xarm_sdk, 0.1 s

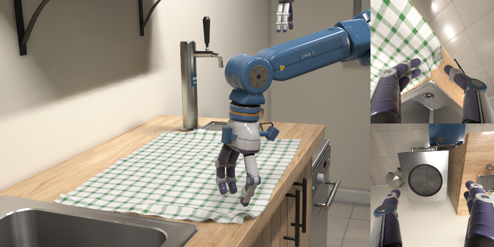R 533 -234 1226, 0 0 -100, 0 100 0, 126, tips 0 -75 146, 12 74 147, -12 74 147. L 387 798 967, 9 6 -99, -75 66 -3, 46, tips 0 32 146, 12 -31 147, -12 -31 146. Camera 76 1709 1340, 40 -88 -23, -91 -41 -4
right.set_servo_cartesian([533.1, -233.6, 1226.4, 180.0, -0.1, -179.9])
right.set_gripper_position(850)
right.move_thumb(0.0, -74.9, 145.6)
right.move_index(11.5, 73.6, 146.7)
right.move_middle(-11.5, 73.6, 146.7)
left.set_servo_cartesian([386.6, 797.6, 966.9, -178.3, 6.3, -131.1])
left.set_gripper_position(309)
left.move_thumb(0.0, 32.2, 145.6)
left.move_index(11.5, -30.7, 147.0)
left.move_middle(-11.5, -30.9, 146.3)

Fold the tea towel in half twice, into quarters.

right.set_servo_cartesian([533.4, -233.6, 1226.3, 180.0, -0.2, -179.9])
left.set_servo_cartesian([386.5, 797.7, 966.5, -178.4, 6.3, -131.1])
left.set_gripper_position(279)
left.move_thumb(0.0, 28.1, 145.6)
left.move_index(11.5, -26.7, 147.0)
left.move_middle(-11.5, -27.9, 147.3)
